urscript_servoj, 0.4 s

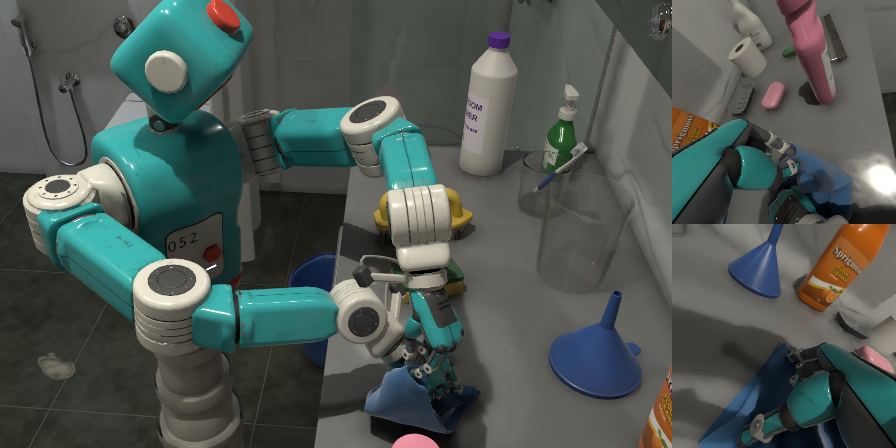R joints 92 -1 -95 61 -110 44 -122, 439 126 10, -9 33 -94, 94 34 3, 50, tips 10 -12 80, 10 68 82, 4 28 49, -6 27 43, -14 27 38. L joints 119 18 -108 60 107 -63 47, 474 42 124, -18 -27 -95, -98 0 18, 0, tips 8 -26 81, 11 -36 82, 4 -30 42, -6 -28 37, -14 -28 34. Torso joints 324. Camera 789 -336 654, -62 53 -58, 65 76 1
servoj([1.6039, -0.0159, -1.6558, 1.0663, -1.9124, 0.7718, -2.1375]) # right
rq_move(53) # right
set_thumb([0.010, -0.012, 0.080]) # right
set_index([0.010, 0.068, 0.082]) # right
set_middle([0.004, 0.028, 0.049]) # right
set_ring([-0.006, 0.027, 0.043]) # right
set_little([-0.014, 0.027, 0.038]) # right
servoj([2.0750, 0.3144, -1.8928, 1.0441, 1.8635, -1.1002, 0.8144]) # left
rq_move(255) # left
set_thumb([0.008, -0.026, 0.081]) # left
set_index([0.011, -0.036, 0.082]) # left
set_middle([0.004, -0.030, 0.042]) # left
set_ring([-0.006, -0.028, 0.037]) # left
set_little([-0.014, -0.028, 0.034]) # left
set_torso([0.324])

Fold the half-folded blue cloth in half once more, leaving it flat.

servoj([1.6018, -0.0231, -1.6558, 1.0526, -1.9091, 0.7709, -2.1428]) # right
rq_move(65) # right
set_thumb([0.009, -0.009, 0.081]) # right
set_index([0.010, 0.070, 0.081]) # right
set_little([-0.014, 0.026, 0.039]) # right
servoj([2.0749, 0.3143, -1.8926, 1.0433, 1.8638, -1.1004, 0.8138]) # left
set_thumb([0.012, -0.039, 0.076]) # left
set_index([0.012, -0.026, 0.077]) # left
